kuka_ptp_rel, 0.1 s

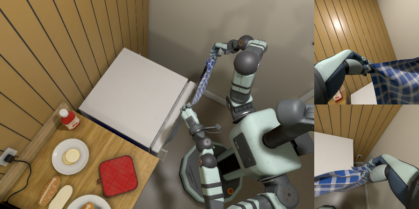R joints 165 6 -134 135 -61 -28 -3, 79 -501 374, 35 19 -92, 16 -98 -14, 0, tips 12 36 103, 18 48 105, 3 48 105, -11 44 103. L joints 96 9 100 113 18 19 -47, 314 -256 424, -23 -76 -61, -48 63 -61, 0, tips 12 -40 104, 21 -44 106, 4 -37 104, -11 -38 102. Torso joints 826. Camera 609 90 1417, -15 -36 -92, -96 28 5

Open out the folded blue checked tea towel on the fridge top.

R: PTP_REL {A1 0.17, A2 0.40, A3 -0.89, A4 0.13, A5 0.75, A6 0.27, A7 -0.74}
L: PTP_REL {A1 0.05, A2 -0.11, A3 -0.01, A4 0.83, A5 -0.26, A6 0.11, A7 0.00}
L: GRIP(0.5)
